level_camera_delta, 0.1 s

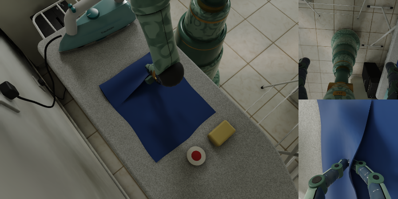R 8 620 321, -25 86 44, 62 49 -61, 0, tips 0 -5 98, 0 3 98. L 468 299 416, 0 100 0, -77 0 -63, 83, tips 0 50 96, 0 -49 97. Camera 1533, 1 94 35, 100 -1 0

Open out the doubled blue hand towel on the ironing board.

R505499494500500500501t500520486i500471479 L500500500500500500500
